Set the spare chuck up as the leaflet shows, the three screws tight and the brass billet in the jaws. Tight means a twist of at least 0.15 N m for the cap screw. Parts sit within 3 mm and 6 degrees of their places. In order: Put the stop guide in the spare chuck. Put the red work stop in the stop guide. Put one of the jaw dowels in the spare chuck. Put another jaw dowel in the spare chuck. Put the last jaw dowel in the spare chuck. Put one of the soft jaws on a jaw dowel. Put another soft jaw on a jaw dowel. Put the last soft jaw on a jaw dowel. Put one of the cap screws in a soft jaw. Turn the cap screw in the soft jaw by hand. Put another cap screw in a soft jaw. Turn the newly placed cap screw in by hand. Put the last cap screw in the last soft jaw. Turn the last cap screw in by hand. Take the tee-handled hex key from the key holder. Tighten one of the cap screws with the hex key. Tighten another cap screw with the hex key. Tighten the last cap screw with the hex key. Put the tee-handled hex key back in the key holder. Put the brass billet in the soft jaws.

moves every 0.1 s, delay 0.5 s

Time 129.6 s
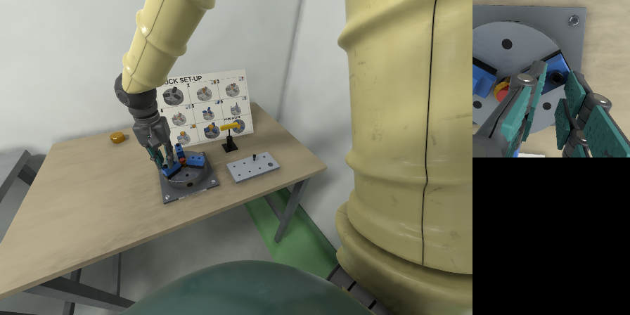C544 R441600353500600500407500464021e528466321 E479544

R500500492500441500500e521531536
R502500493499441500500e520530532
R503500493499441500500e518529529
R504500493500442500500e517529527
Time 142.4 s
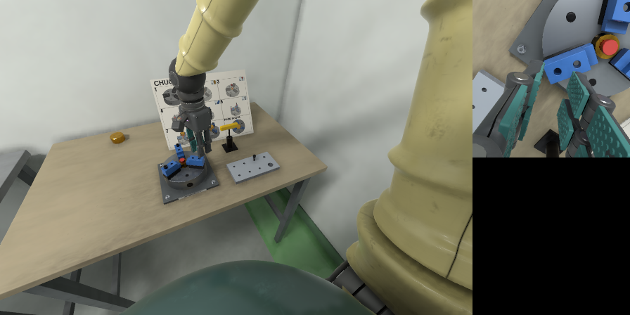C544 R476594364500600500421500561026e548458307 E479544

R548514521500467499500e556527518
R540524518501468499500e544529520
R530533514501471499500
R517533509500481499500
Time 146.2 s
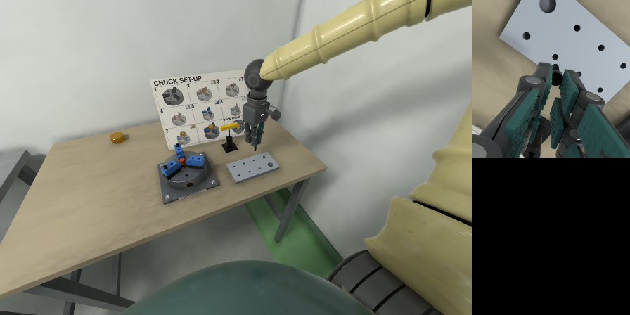C544 R516599382500600501438500421011e610487328 E479544

R480490490500462500500e497509512
R479492490499463500500e495508513
R479495489499463500500e493508514
R478497489500462501500e492508514
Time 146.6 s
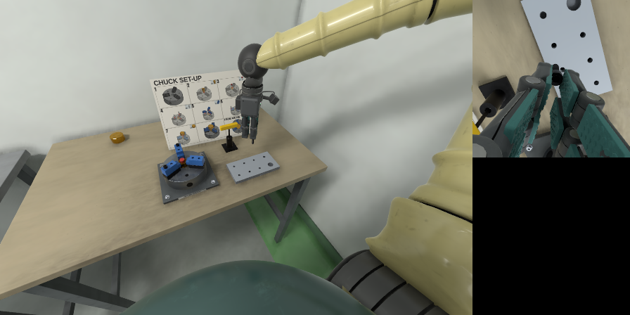C544 R511590379500600500491500400011e613491331 E479544

R478498488500462501500e491508514
R479499488500463500500e489508515
R479500488500463500500
R478500488499462500500
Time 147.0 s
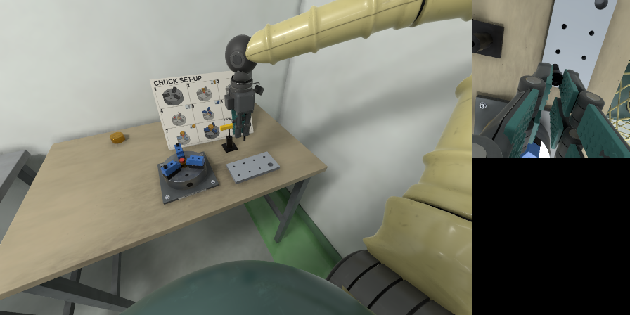C544 R502586375501600500546500411011e610495336 E479544

R478500489499462500500
R478501489500462501500e487510516
R479502488500462501500e487512516
R479503488499463500500e485510515
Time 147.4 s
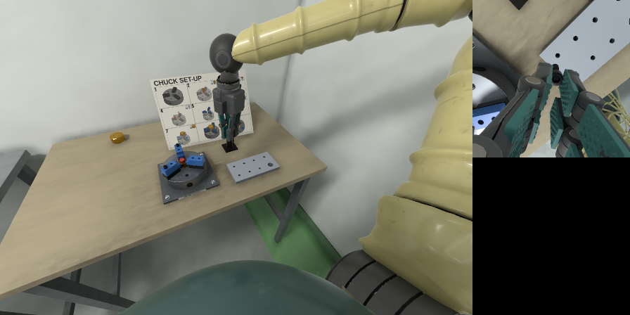C544 R493586370501600501587500451011e605498343 E479544

R478503488499463500500e483509515
R478504488500464500500e482509515
R480508489500473501500
R483512491500484501500
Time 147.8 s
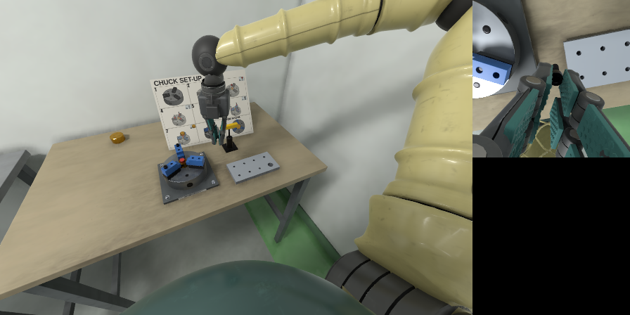C544 R484586365500600500600500507011e599501349 E479544

R489511494500493500500
R496507497500498500500
R500503499
hold
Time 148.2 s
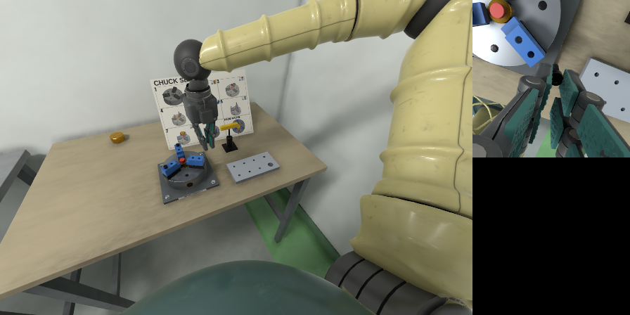C544 R474588360501600500582499558011e591504355 E479544

hold
hold
R500500501500492500500
R501500502500484500500
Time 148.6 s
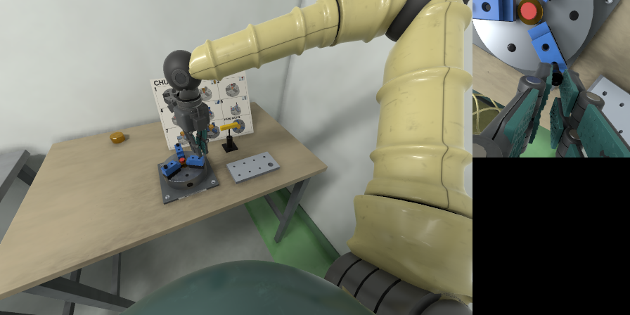C544 R471592357500600500576500566011e587505357 E479544

R502500502500481500500
R502500501500482500500
R501500500500489500500
R499501500
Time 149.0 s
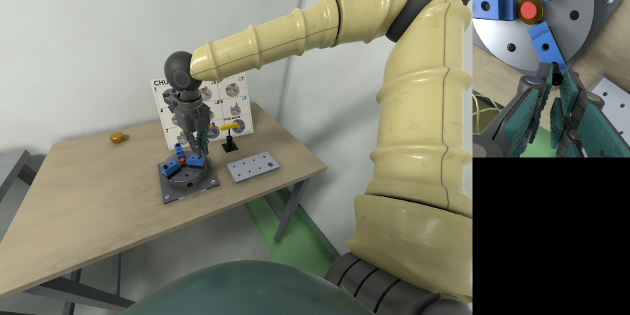C544 R471592358500600500575500567011e588506358 E479544

R499503500e499504503
R499504500
R500504500
R500504499
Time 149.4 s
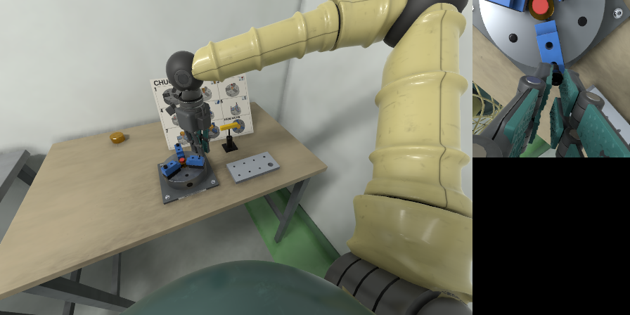C544 R471592358500600500555500584011e589508359 E479544

R500504499
R500503500
R500502500
hold
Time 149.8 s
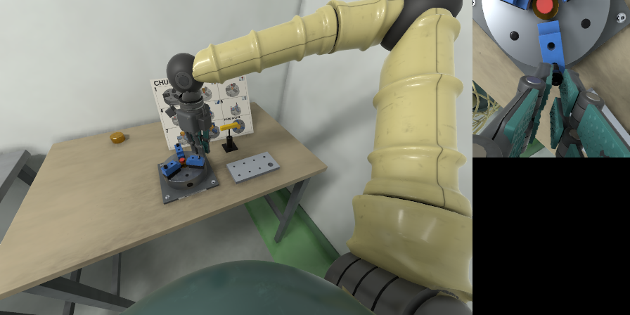C544 R471593359500600500554500584011e589510360 E479544

hold
hold
R500505500
R500510500
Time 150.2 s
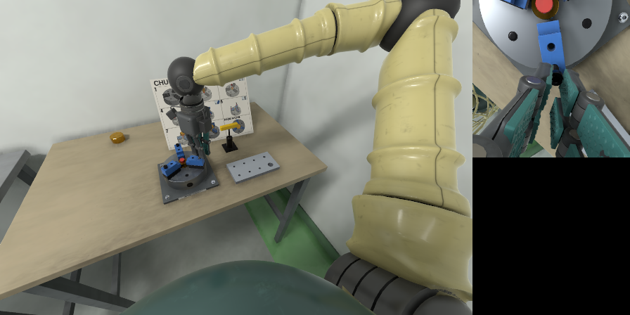C544 R471595358500600500554500584011e588510360 E479544

R500511500
R499508500
R499505500
R499503500500503500500
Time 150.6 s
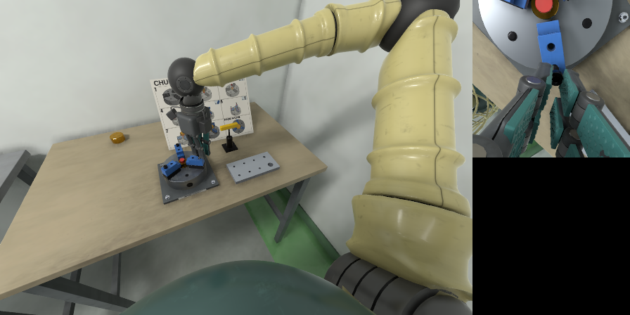C544 R471596359500600500554500584011e588510360 E479544

R498502499500522500500e496494497
R496501497500542500500
R495501497500550500500e488479490
R494501498500552500500e486478489
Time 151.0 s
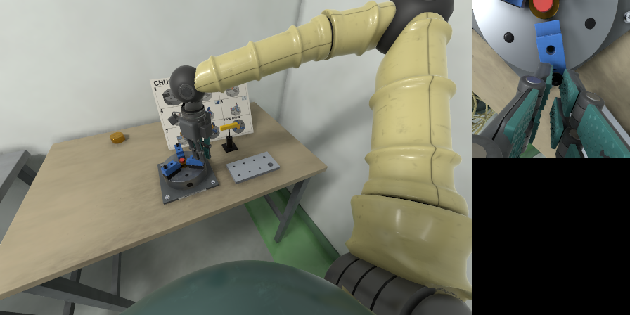C544 R471600358500600500554500584011e588511361 E479544

R493501499500553500500e484477488
R493501500500553500500e483475486
R493501502500554500500e482473484
R493501503501556500500e480473482
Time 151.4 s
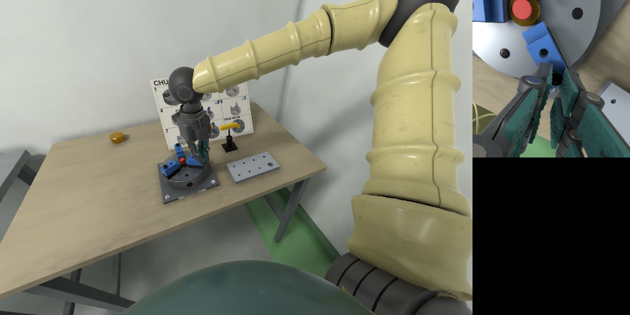C544 R470600357500600500588500548011e585505359 E479544

R494501504501557500500
R494501506500558500500
R496501507500559500500e475471475
R497501508501560500500e474471473
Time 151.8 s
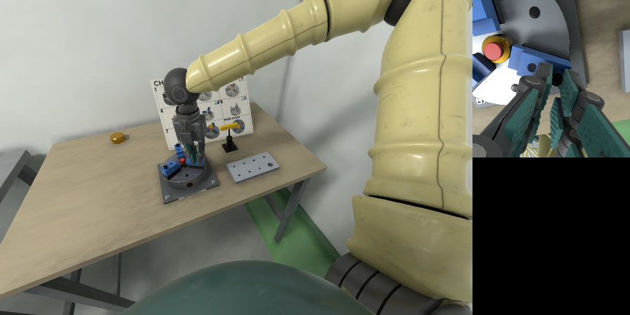C544 R467600357500600499595500470011e577495353 E479544

R499502508501559499500e472471471
R500502508501559499500e469471468
R502502508501559499500e468472466
R504501507501559500500e467473464
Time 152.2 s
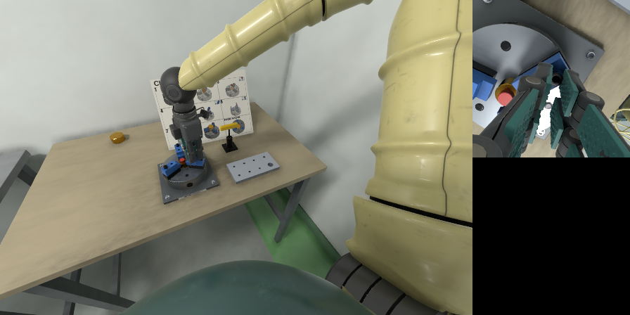C544 R465600359500600499538499407011e568483343 E479544

R505501506501560499500e465475462
R506501505501560499500e462478461
R506501503501559499500e460480460
R507501501501559499500e458482460
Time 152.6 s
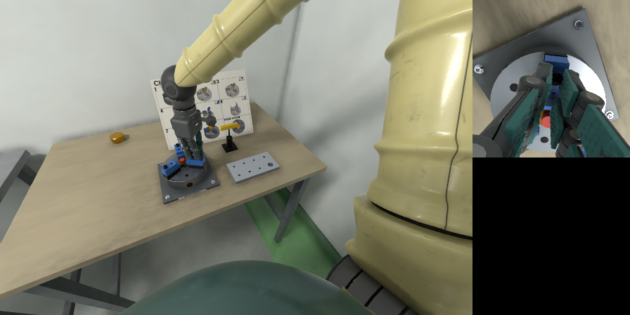C544 R465600362500600499451499413011e556471331 E479544

R507501500501559498500e456486459
R507501498501559498500e455490459
R506501497501557499500
R504501496501550499500
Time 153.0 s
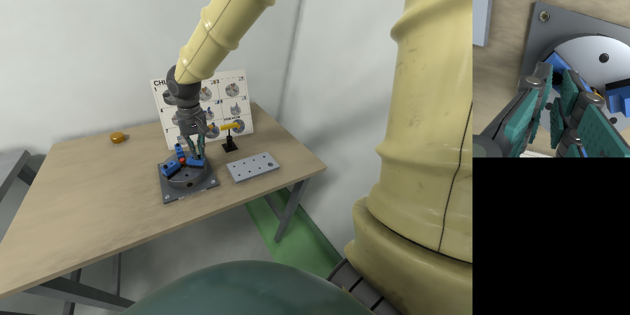C544 R467600364499600499401499484011e542462315 E479544

R503501497500538499514
R501501499500521499510
hold
hold
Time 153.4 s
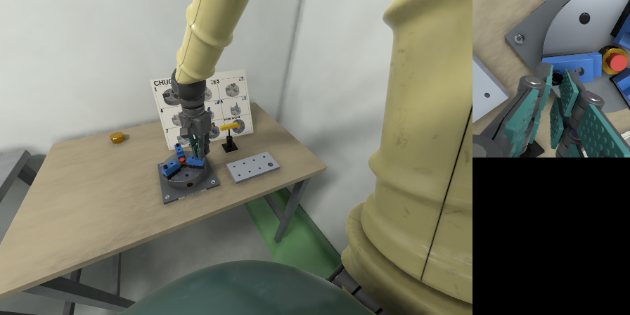C544 R471600363499600499425500567011e525457299 E479544

R499500499500494499500
R497500502500473500500
R496500505500451500500e537502532
R496500505500442500500e543505539
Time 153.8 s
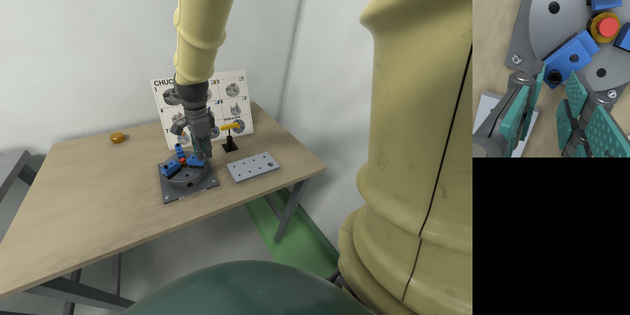C544 R472600363500600500454500589021e516456291 E479544

R494500503500441500500e542508539
R492500501500441500500e540511539
R492500500500441500500e539515539
R493500498500441500500
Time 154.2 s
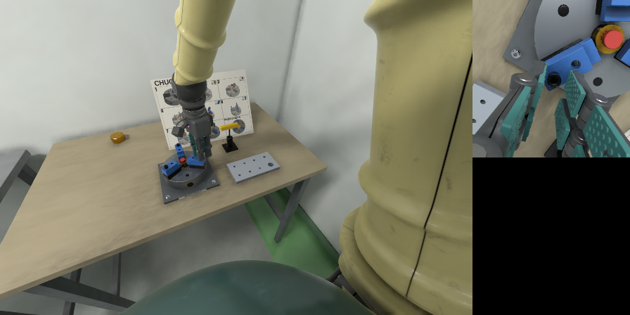C544 R471600364500600500424500565021e524457298 E479544

R494500497500441500500
R494500495500441500500
R495500494499441500500e534526537
R497500493499441500500e533528537
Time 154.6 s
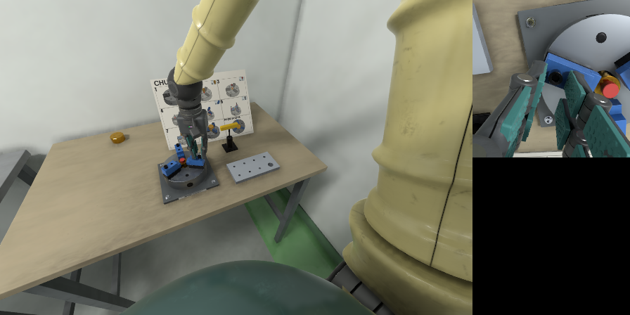C544 R468600364501600500402501480021e542462315 E479544

R499500493500441500500e530529534
R499500492500441500500
R501501492499441500500
R503501493499441500500e525531527
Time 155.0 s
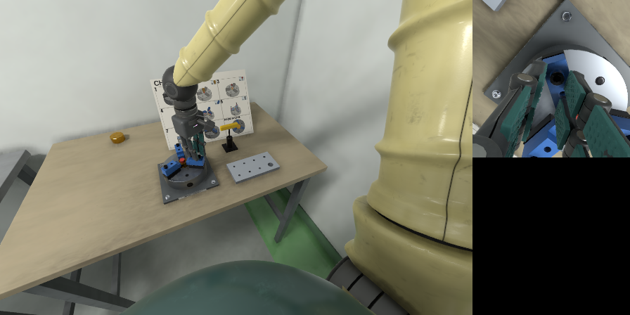C544 R465600362500600500455500411021e556471330 E479544

R505501494499441500500e525531525
R505500495500442500500e523530522
R505500496500443500500e521529520
R506500498500444500500e519527517
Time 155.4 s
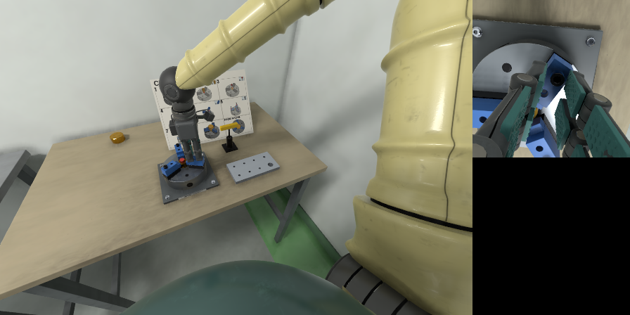C544 R465600359500600500541500409021e568483344 E479544

R507500500499446500500e518526515
R507500501499447500500e516525514
R506500502500447500500e514524513
R505500502500451500500e511522511
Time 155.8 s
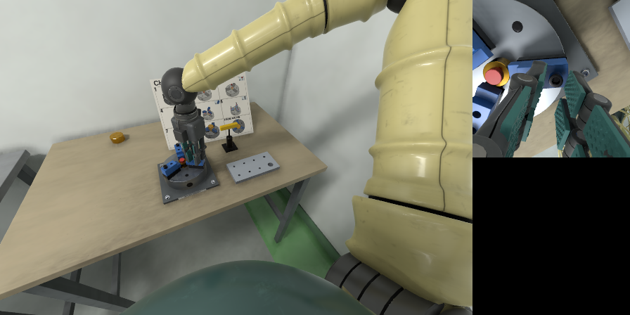C544 R467600357500600500596500474021e578496353 E479544

R503500503500457500500e509519509
R502500503500469500479
R501500501500486500500
hold
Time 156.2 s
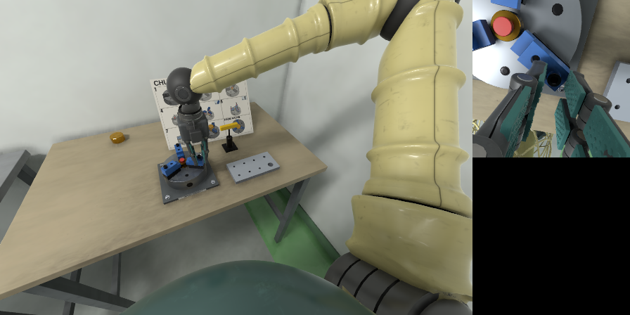C544 R470600358500600500585500552021e585507359 E479544

hold
hold
hold
R498500498500522499500
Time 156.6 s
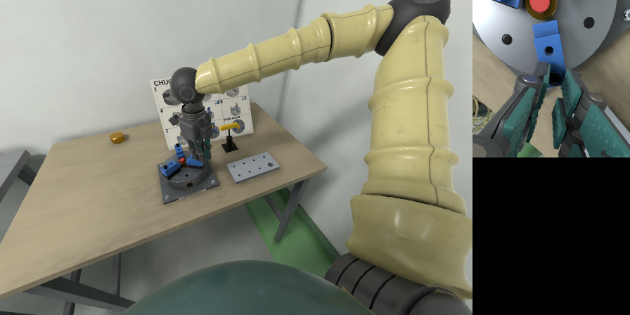C544 R471600359500600500554500584011e588513362 E479544

R496500496500544499500e490482492
R495500496500552499500e489479490
R494500497500552500500e488477488
R494500498500553500500e486475487
R493500500500553500500e484474486
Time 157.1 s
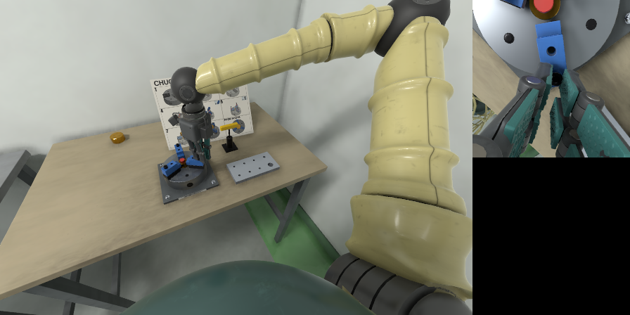C544 R471600358500600500563500577011e587511361 E479544

R493500501501554500500e482473484
R493501503501556500500e481473482
R494501504500556500500e480472480
R494501505500558500500e478471478
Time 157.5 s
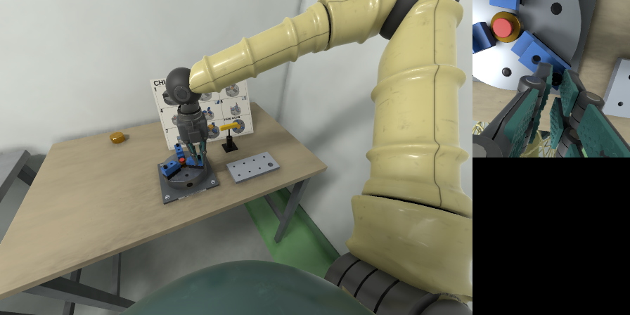C544 R469600357500600499600500510011e582501356 E479544

R495501506501559499500e476470476
R497501507501559499500e474470473
R499501508501559500500e474470471
R500501508501559500500e472471469
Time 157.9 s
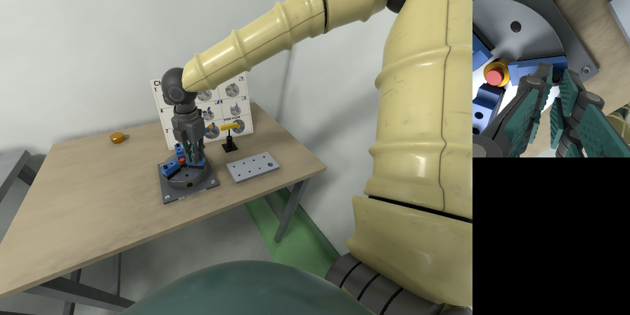C544 R466600358500600499574500433011e574490349 E479544

R502501507501559499500e469472466
R503501507501559499500e467473464
R505501506501560499500e465475463
R506501505501559499500e463477462
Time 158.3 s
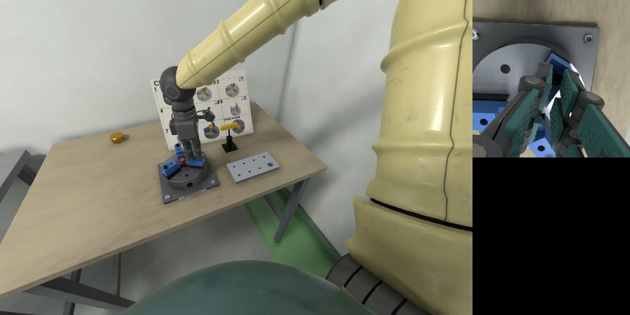C544 R465600361500600499494499400011e563477338 E479544

R507501503501559499500e461479460
R507501501501559498500e458482459
R507501500501559498500e456485459
R507501498501559498500e455488459
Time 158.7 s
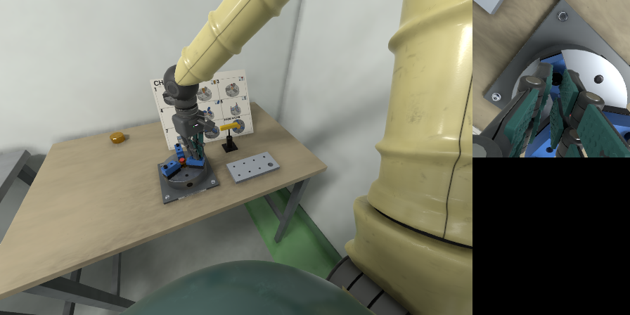C544 R466600364499600499418499443011e551466324 E479544

R506501497501557499500
R504501497501549499500
R503501497500538499514
R501501499500521499510
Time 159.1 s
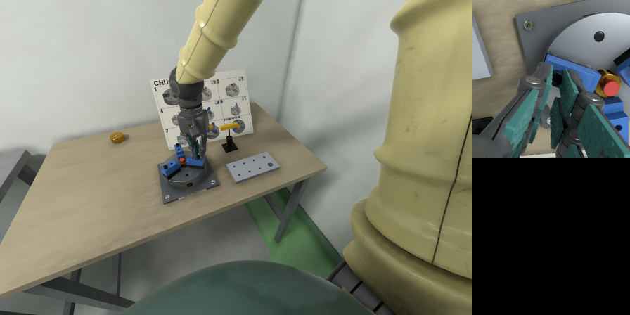C544 R469600364499600499404500529011e535459308 E479544

hold
hold
R500499499500494499500
R498500501500473499500
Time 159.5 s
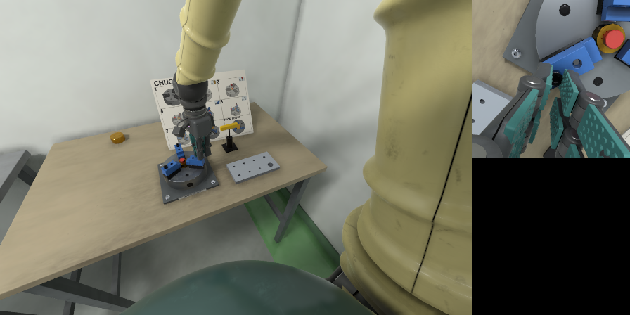C544 R471600363499600500449500586012e520456294 E479544

R495500504500451500500e536503532
R495501505500442500500e544506540
R494500504500441500500
R492500501500440500500
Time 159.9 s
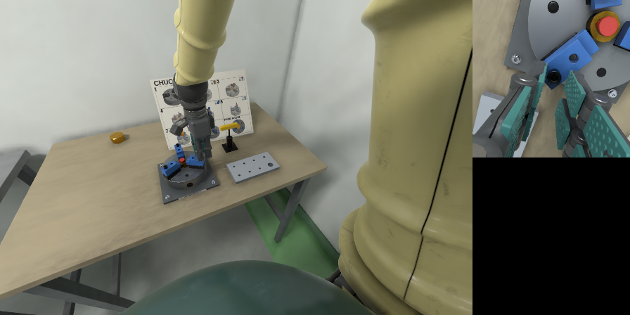C544 R472600363500600500451500587021e518456293 E479544

R491500499500441500500
R493500498500441500500e538519539
R494500497499441500500
R495500496499442500500
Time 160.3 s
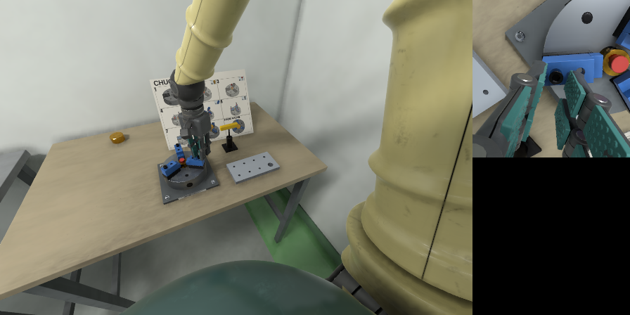C544 R469600364500600500403500525021e534459308 E479544

R495500494500441500500
R496500493500441501500e531527534
R498500492499441501500e531530534
R500501493499441500500e527530531
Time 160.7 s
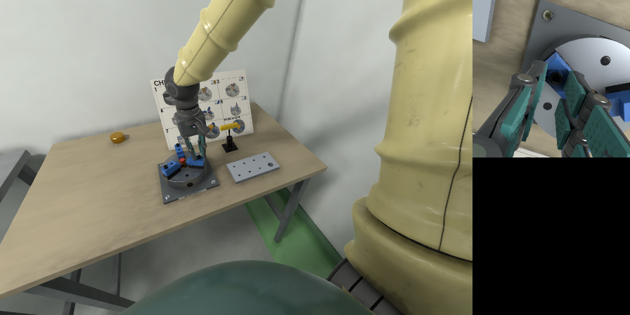C544 R466600363501600500421501439021e550467324 E479544

R501501492500441500500e525530528
R503500492500442500500e524529525
R505500494500443500500e522529523
R505501496500444500500e520528521
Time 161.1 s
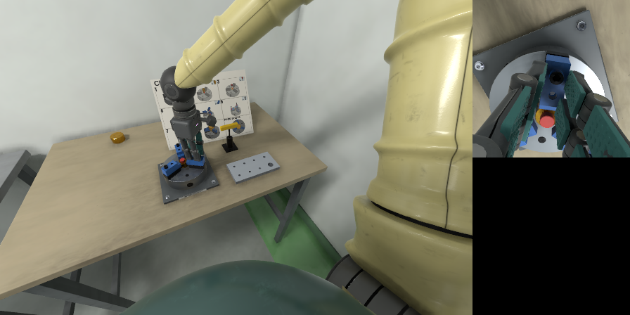C544 R465600361500600500498500400021e564478339 E479544

R505501497499444500500e519528519
R506500498499445500500e519528517
R507500499500446500500e517526515
R507500500500446500500e515525513
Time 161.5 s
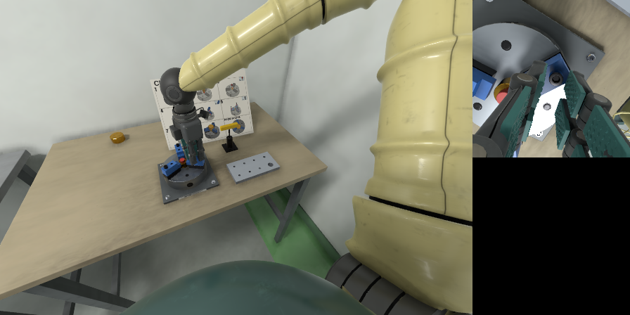C544 R466600358500600500576500435021e574490350 E479544

R506500502500448500500e513524512
R504501503500451500500e511523511
R503501503500456500500e508519509
R502500503500467500479
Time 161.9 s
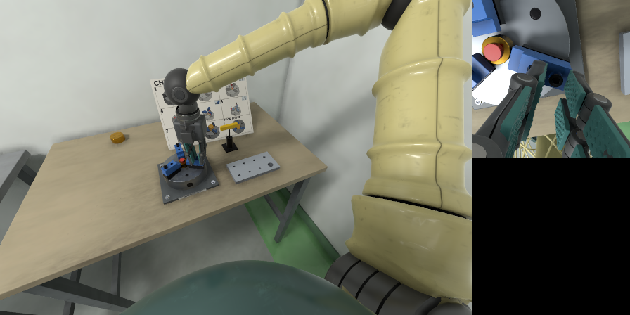C544 R469600357500600500599500513021e582502357 E479544

R501499502500484500500
R500500500
hold
R499500499500511499500
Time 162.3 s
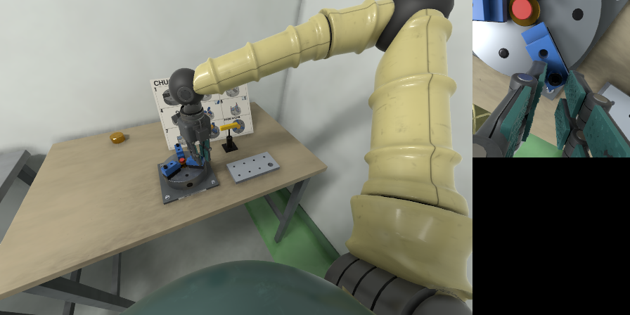C544 R471600358500600500565500576021e587512362 E479544

R498500497500531499500e493488495
R496500496500546500500
R495500497500551500500
R494500498500552500500e486477489
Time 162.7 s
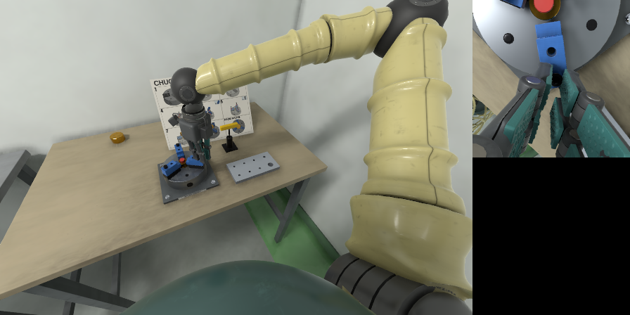C544 R471600359500600500553500585011e588513362 E479544

R494500499500553500500e486478488
R493501500500554500500e484476486
R493501501501555500500e482474484
R493501503501555500500e481473483
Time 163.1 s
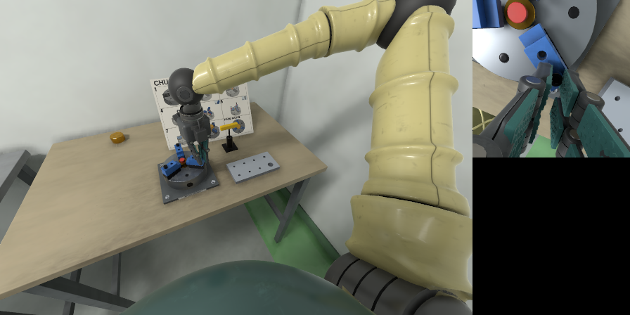C544 R470600357500600500591500540011e584506359 E479544

R494501504500556500500e479472481
R495501506500558500500e478471478
R496501507501559500500e476471475
R497501507501559500500e475471473
